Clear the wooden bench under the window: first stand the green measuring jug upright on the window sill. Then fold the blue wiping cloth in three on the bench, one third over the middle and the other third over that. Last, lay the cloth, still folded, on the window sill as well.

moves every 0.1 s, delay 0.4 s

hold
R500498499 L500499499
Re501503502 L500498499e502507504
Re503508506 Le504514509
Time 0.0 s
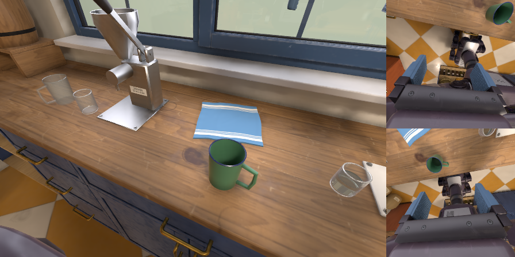C540 R545506317501600500591499459094e612475262 L455502321500600499592500460094e377488301 E525540

Re504513509 Le505519513
R500500502e503512509 L500501502e505518513
R499499499e503510508 L499500499e505515512
R499499498e502507505 L499500498e504509508
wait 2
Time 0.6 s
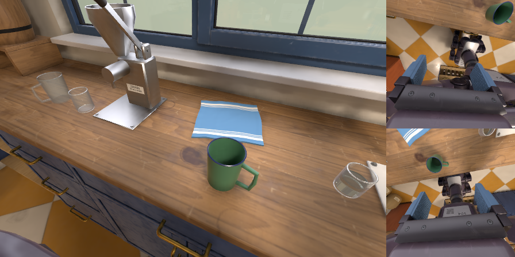C540 R544502313500600500591500459094e612474260 L453497317500600499592499460094e377488300 E525540

hold
E499500
E486496
E460489
E433481
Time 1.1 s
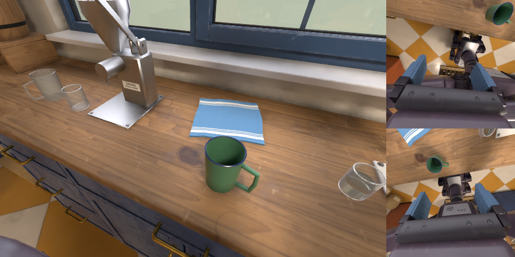C540 R542498310501600500591500459094e611473260 L452494314500600500592500460094e377489301 E525540

E421477
E432480
L500500501
hold
hold
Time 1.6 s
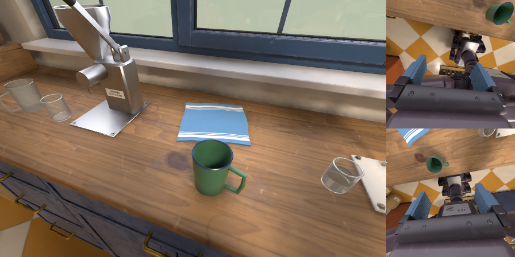C538 R532499314501600500596499471094e607474272 L442494307500600499596500471094e369489285 E518538

hold
hold
R500500500
hold
R499503499500503500493
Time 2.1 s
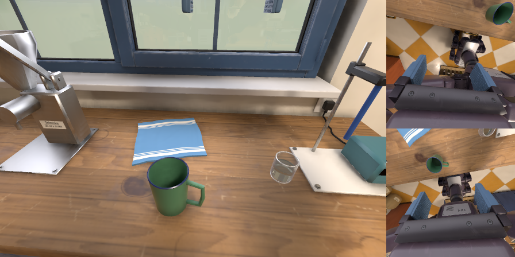C534 R512500318501600500600499494094e594475295 L426496290500600500600500495094e360491251 E504534

R499510498499508500500
R498520497499516501478
R497530496498524501500
R496536495498530501484e504504501
R495538494497533501500e502503501
R494539494497533501497e502504502
R494539494498533502500e503505502
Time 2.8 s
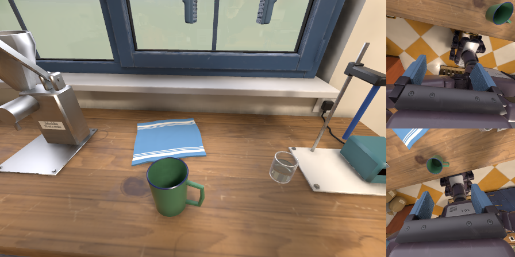C534 R511504317500600500598500483073e594476295 L425496290500600500600500495094e360491251 E504534

R495540494499534502500e503505502
R495540494498534502500e502504502
R495540494498534503500
R494540495499533503500
R495540495499533503500
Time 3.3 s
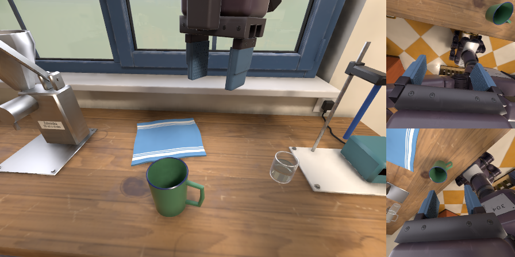C534 R509524314497600496573500432055e596478296 L425495290500600500600500495094e360491251 E504534

R495539495499534502500e493503505
R495538495500533502500e491502505
R495536495500531502500e490501505
R496531496500526503500e490502505
R497522498500519502500
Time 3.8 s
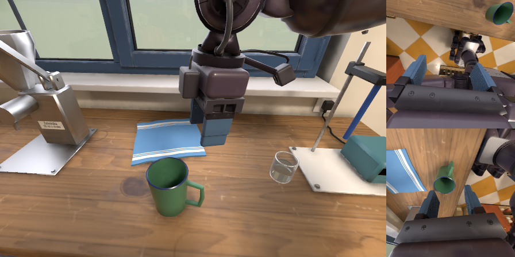C534 R506545311490600498522500402055e595481298 L425495290500600500600500495094e360491251 E504534

R498513499500512501500
R499505499
hold
hold
hold
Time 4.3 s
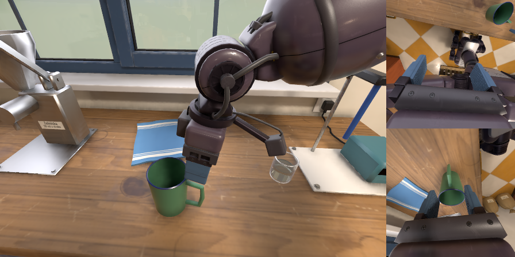C534 R504562309487599503472500404055e591482301 L425495290500600500600500495094e360491251 E504534

hold
R499508502
R498516505501500500495
R497525506
R496527506500500500489
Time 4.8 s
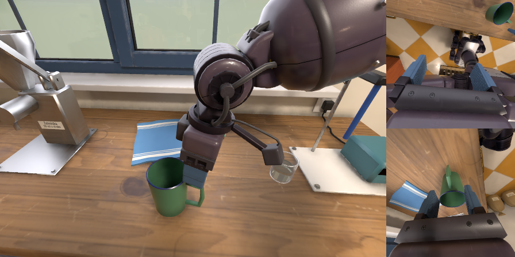C534 R504563309487599504468500405055e590482301 L425495290500600500600500495094e360491251 E504534

R497527503
R499525502500500500493
R500521500e492509506
R500517500
R499509500
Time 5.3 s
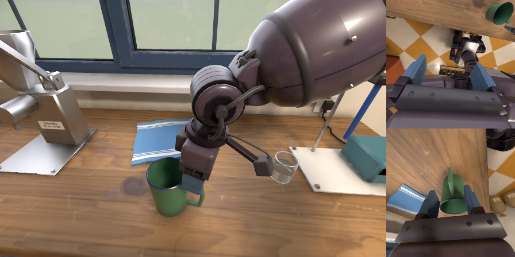C534 R503572311487599505468500405047e587487305 L425495290500600500600500495094e360491251 E504534

R500504500
hold
hold
R500500500500500500460
hold
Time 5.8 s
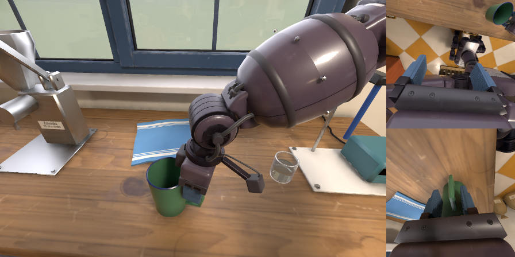C534 R502582311487599504468500405040e584492308 L425495290500600500600500495094e360491251 E504534

hold
hold
hold
hold
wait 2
R501488501
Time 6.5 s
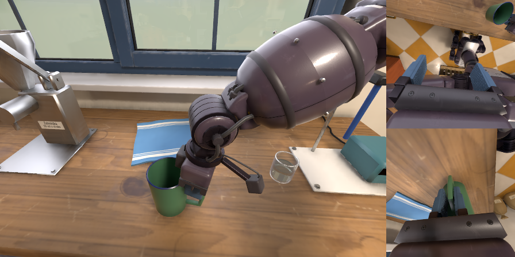C534 R502582311487599505468500405011e584492308 L425495290500600500600500495094e360491251 E504534

R503476504500501500500
R509464510500502500500
R516460517500505500500e522482483
R524462527500512500500e526483481
R530468534500518500500e527489482
R535474538500521500500e525494484
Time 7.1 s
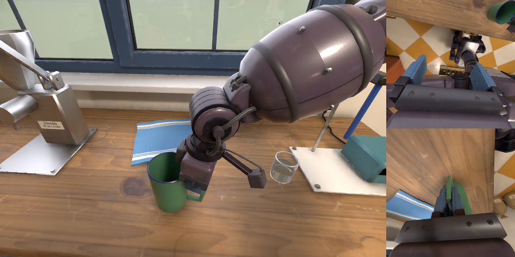C534 R503577312487599505468500405011e586490306 L425495290500600500600500495094e360491251 E504534

R536475539500521500500e524494484
R535476539501520500500e521496486
R534475540501519500500e515497489
R534476541500519500500e511497491
R534475541500519500500e506497494
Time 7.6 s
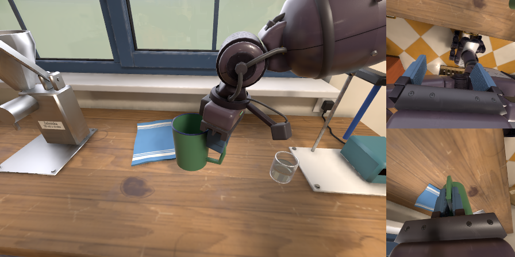C534 R515560327489599507447500415011e599483298 L425496290500600500600500495094e360491251 E504534

R533476541501520500500e504498496
R532476542501520500500e500498499
R532478544500520500500
R531479545500519500500
R530483546501519500500
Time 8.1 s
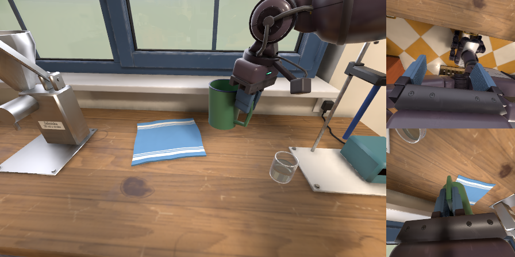C534 R533547348492599511421500439011e606482293 L425496290500600500600500495094e360491251 E504534

R529488548501518500500
R528494551501516500500
R526499552501515499500
R523502547501513499500
R519503542501512499500
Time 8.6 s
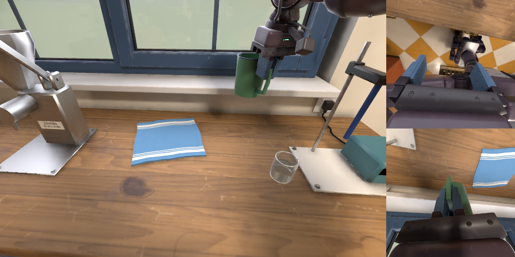C534 R549536371496599513404500471011e603482295 L425495290500600500600500495094e360491251 E504534

R517504537501510500500
R514508531501509500500
R510513524500507499500
R505518514
R501519506
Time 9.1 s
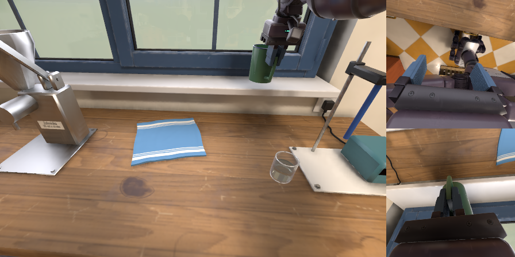C534 R562534395499599514400500497011e590492306 L425495290500600500600500495094e360491251 E504534

R500512501
R500504500501500500500
R499500500
hold
hold
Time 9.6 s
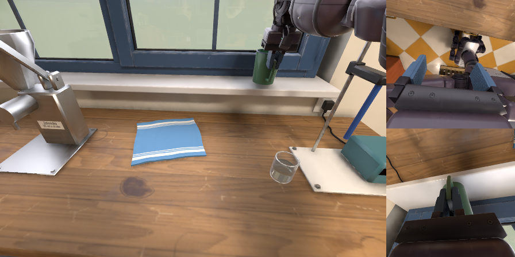C534 R566541405501599513400500507011e577504313 L425495290500600500600500495094e360491251 E504534

R500500500
R499502500
R499504500
R500506500
R500505501
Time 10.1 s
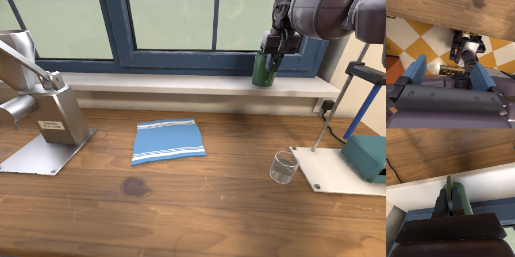C534 R566542406501599514400500507011e578504313 L425495290500600500600500495094e360491251 E504534

R500499500
hold
hold
hold
hold
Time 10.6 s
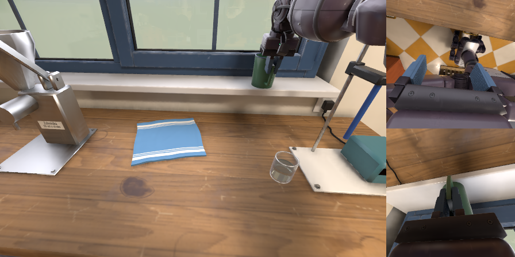C534 R566544406501599514400500507011e579504313 L425495290500600500600500495094e360491251 E504534

hold
R500500500500500500539
R500500501
hold
hold
hold
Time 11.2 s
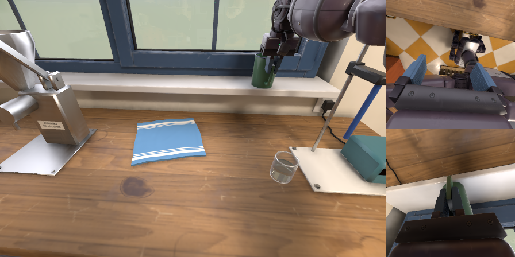C534 R566544405501599514400500507011e579504313 L425495290500600500600500495094e360491251 E504534

hold
hold
hold
R499492492 L501503502
R498483483500499500500 L502506505501499500497
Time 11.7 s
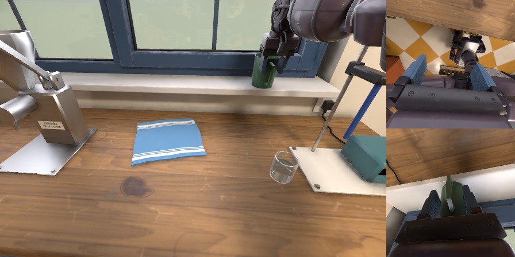C534 R566544406501599514400500507050e578505313 L425495290500600500600500495094e360491251 E504534

R494478474500495500500 L504510507502499500500
R488482469498490500500 L505513509503499500494
R485492475496481499500 L505518513503499500500e500504506
R486503483494472498497 L507521516504498500492e500505507
R484510488494468498500 L508525519504498500500
R482512488494467498500 L510526520505498500496
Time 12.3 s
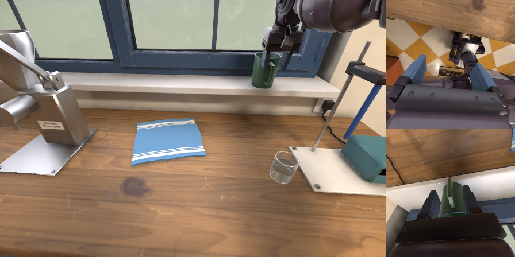C534 R565538400501599514400501504050e586497309 L426498292500600501600500496094e360491252 E504534

R482512487494467498500 L510527520506497500500
R481514488494467498500 L509528520506497500496
R482515489494468497500 L509529521506497500500
R482515489496468495500 L510529521506498501496
R482514489497467494500 L510528521505498501500
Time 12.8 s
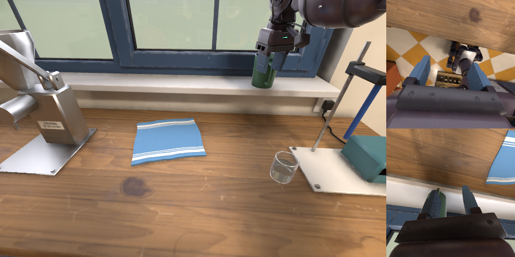C534 R557539390500600505409502458047e591494306 L430509300500600508600500499080e360492255 E504534

R483514489497467494497e493499501 L510528521505497500496
R483514489497468494500 L510529521506497500500
R483514490498468494497 L510529521506497500496
R482513490498467494500 L510528521506498500500
R482513490499467494500 L510528521505498500496e508500517
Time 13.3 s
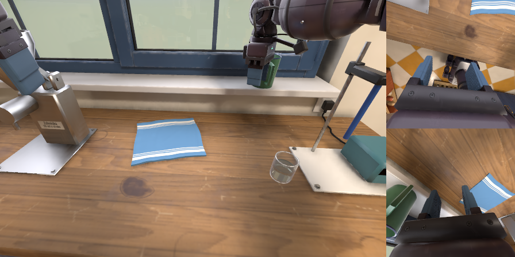C534 R548547384507600498448502414047e588497309 L435524311497598517600502504072e362493260 E504534

R482514490500468494500 L509528521505497500500e509499517
R483514491502468494500 L510527521506497500496
R482514491503468495500 L510528521506497500500
R481513491503467495500e499497499 L510529521506498500496
R481513491503467494500e498497499 L509528521506498500500
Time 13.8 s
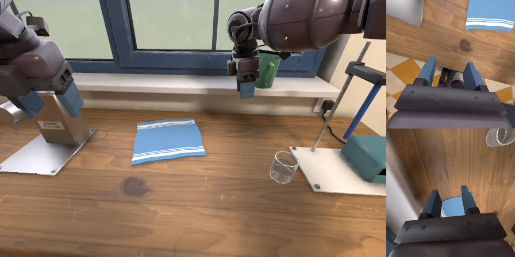C534 R539554378519598502505501400044e585497310 L440539322496596526600502509060e366493269 E504534

R481513491504468494500e499498499 L509528521506497500496
R481515491504468495500e501501500 L510528521505497500500
R481515492504468496500e503502500 L510528521505497501495
R481514492505468497500e505502499 L509527521506497501500
R480513491506468498500 L509526519506497500495
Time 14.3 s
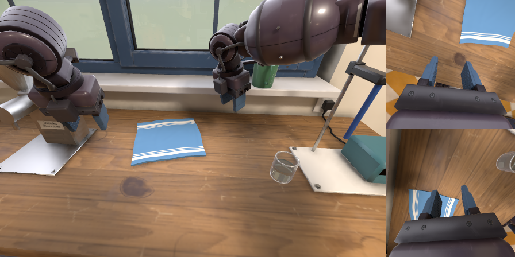C534 R530561373523595519560502420044e584496309 L444554333494593536599501514052e371495279 E504534

R480513491507467499500 L509525517506497500500
R480514491506467499500 L508524516506498500500
R482514493506468499500 L506524514504499500500
R484514493506470499497 L504523510
R487520494505479500500e502509502 L503521506
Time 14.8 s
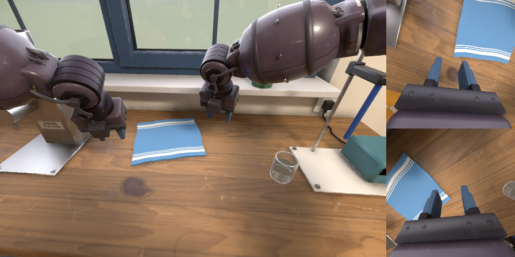C534 R519568369513591539594501467044e586497309 L449568344491589544598501519038e378500291 E504534

R490528495502490500494 L503519504
R493529497500496500500 L501518503
R497525498500499500500 L500515501
R501513500 L500508500
R500504500
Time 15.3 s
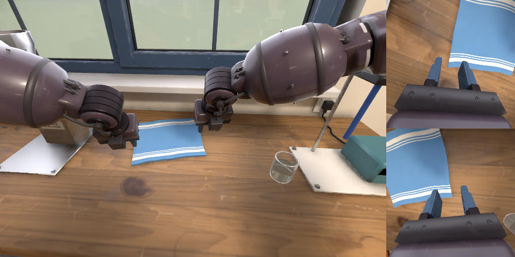C534 R511577365491587549598500519041e589502310 L452580350489587549598500521038e383506299 E504534

R500500500
hold
hold
hold
R500505497500502500500 L500506499
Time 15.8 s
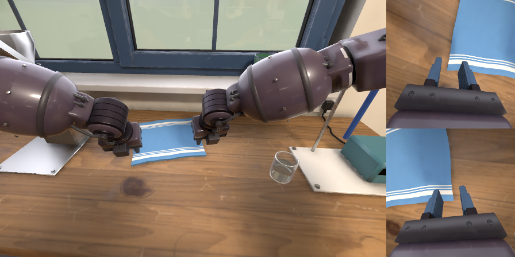C534 R509586364489586549598500522038e587507312 L452586351489587549598500521038e384509301 E504534

R500512494500503500500 L500514499500502500500e502504503
R500518493499503500500 L500520499
R500518496 L501518500500502500500
R501516497500501500500 L501516499
R501513498 L500513499
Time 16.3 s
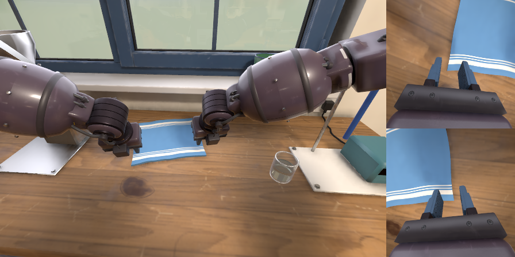C534 R509587364489586549598500521038e587508312 L452587351489587549598500521038e384510301 E504534

R500508500 L500508500
L500503500
hold
hold
R500501500
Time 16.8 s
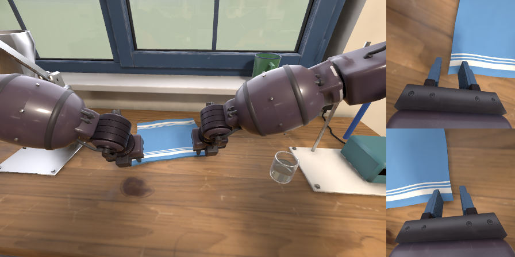C534 R509595361491587549598500518038e586513313 L452596350490587549598500519038e385514303 E504534

R500502500 L500502501
R500503500 L500502500
R500504500 L500503500
R500504500
hold
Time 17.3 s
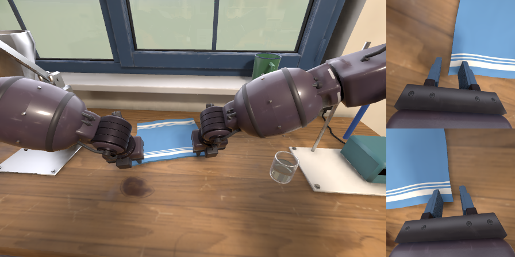C534 R509596361491587549598500518038e586513314 L452597350491587549598500519038e385514303 E504534

R500503500500500500492 L500503501500500500493
R499503500 L501503501
R498502500499500499486 L502503501500500500486
R497502500 L503503501
R496502500500500499478 L501503501500500501492
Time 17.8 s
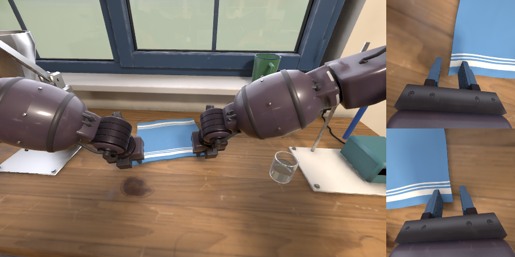C534 R509597361490586549598501518037e586514314 L452597351491587549598500519037e385515304 E504534

R498502501 L502503501
R499502501500500500492 L502503501500500501492
R498502501 L503503501
R499502501 L501503501500500501495
R498502501500500499495 L502503502
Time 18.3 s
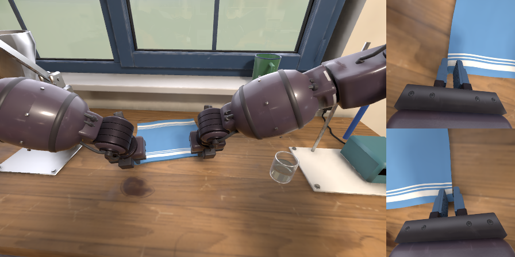C534 R508597361491587549598500518016e585514314 L454597351491586549598499519016e386515304 E504534

R498502500 L501503501
R499503501 L501503501
hold
hold
hold
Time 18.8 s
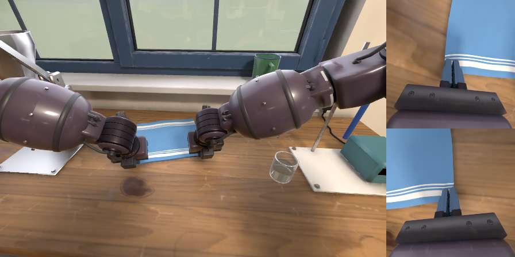C534 R506597361490587549598500519003e584514315 L455597351491586550598500518003e387515305 E504534

R501497495 L501497495499499500500
R502492487 L502493487
R504490478 L503491478
R505492472501499500500 L504492472
R504496474 L505496475
R503499483499500500500 L504499483498499500500
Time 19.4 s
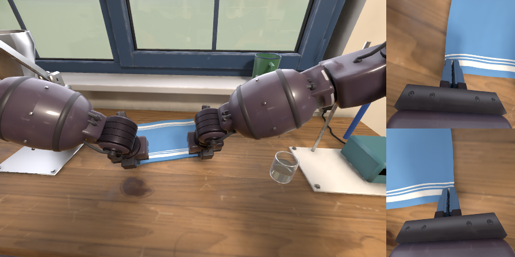C534 R506596359491587549598500518003e584514314 L456596349491587549598500519003e388515305 E504534

R501496495494500499500 L501496494494499499500
R499491504489500498500 L499491503489500498500
R498486513483500497500 L497486513483500497500
R497486518478500496500 L496485519478500497500
R496486523475500496500 L496486524475500496500
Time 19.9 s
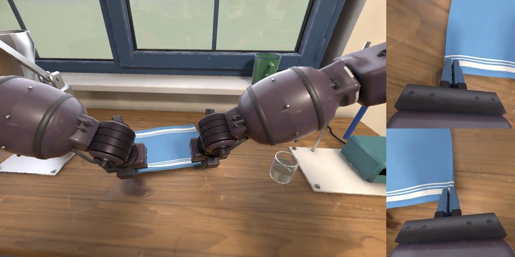C534 R508593348490587548598500519003e588511312 L458593338490587547598500520003e386514304 E504534

R495488525474500496500 L496489524474500495500e509496506
R495494525475500496500 L496494523475500495500
R495500526476500496500 L496499522477500496500
R496507523479500496500 L497506518479500496500
R497511521482499497500 L498511514482500496500
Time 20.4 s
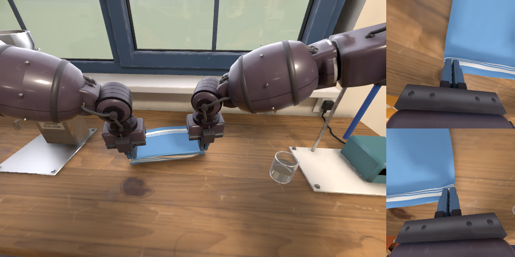C534 R507586356497599515598500519002e583508313 L456586347497599514598501520003e386509302 E504534

R498514518485500497500 L498514511484500497500
R498517515488500498500 L498517510487500498500
R498518511491500498540 L499518508491500499540
R500513506 L499513504495500500500
R500504502
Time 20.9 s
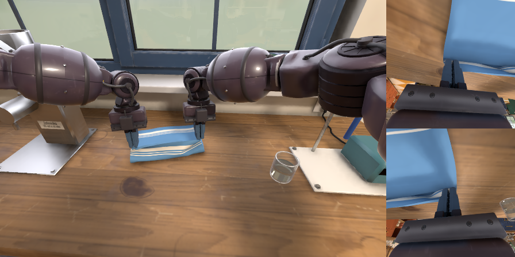C534 R505588368504597477598500519002e565521318 L455587356505597477598499520003e393514309 E504534

hold
R500501500500500500500
hold
hold
hold
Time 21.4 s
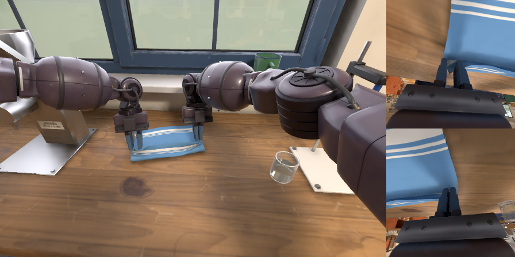C534 R504593371507594467598500519007e551531317 L454593359507594466598500520024e398520313 E504534

R501497500501500500500 L499497500502500500500
R503490501505500501500 L497490500506500501500
R506482503511500502500 L494482502511500502500e489481491
R506476509518500503500 L492477508517500503500e487476488
R503480516522500504497 L490481517521500504497
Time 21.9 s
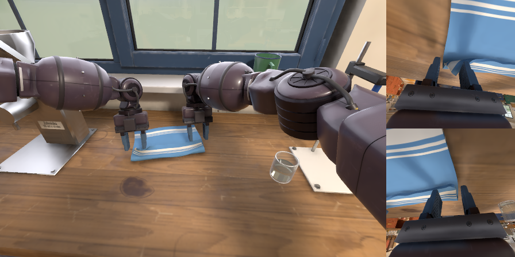C534 R504593372507594467598500519042e550532317 L454593359507594466598500520043e398520313 E504534

R499492526524500504500 L490492528524500504500
R497501532524500505496e509490499 L492501536524500504500
R495502532523500504500 L493503537523500504500
R495499529521500504500 L494501533522500504500
R496501521516500503500 L495500524516500503500
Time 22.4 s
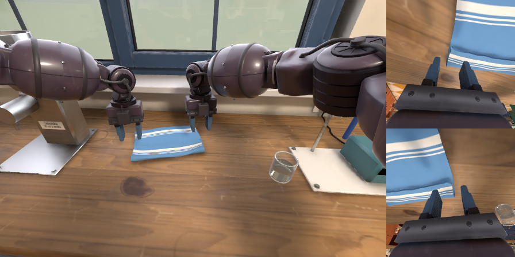C534 R506584377502600493598500519042e563521318 L450584364501600492598500520043e393512309 E504534

R499502515511500502500 L497502516510500502500
L499501508505500501500
R499499502 L499500502
hold
R500501500
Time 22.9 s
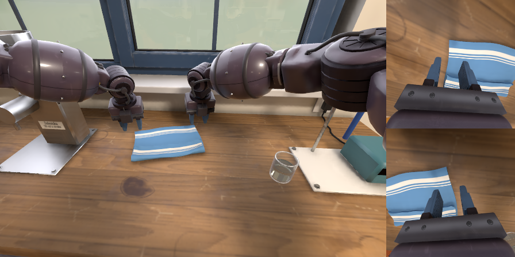C534 R503585391494596527598500519038e565518317 L447585380494596527598500520040e393511308 E504534

hold
hold
R500500500
hold
hold
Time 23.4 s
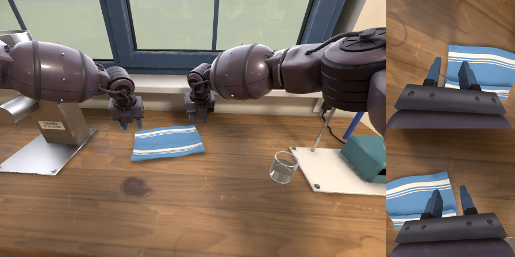C534 R503585392494595530598500519038e565518317 L446585381494595530598500520040e393512308 E504534

hold
hold
R500500502 L500500501
R498506510 L497506508
R494512519500499500500 L495513517501499500500
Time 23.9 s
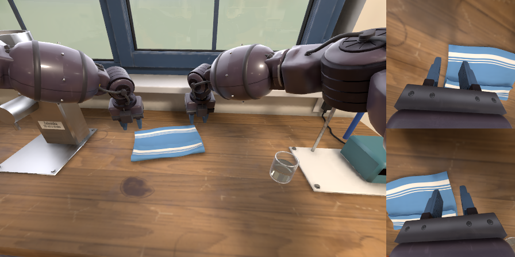C534 R503586392494595530598500519038e565518317 L446585381494595530598500520040e393512308 E504534

R491518526 L492519523
R492520527501499500500 L493519523501499500500
R495520518501499500500 L495519515
R498519508 L498518507
R500512502 L499513501
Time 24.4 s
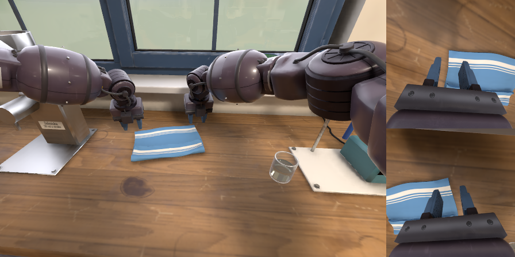C534 R502589397494595530598500520038e561522318 L445589385494595530598500521040e395514310 E504534

L500505500
R500500500
hold
hold
hold
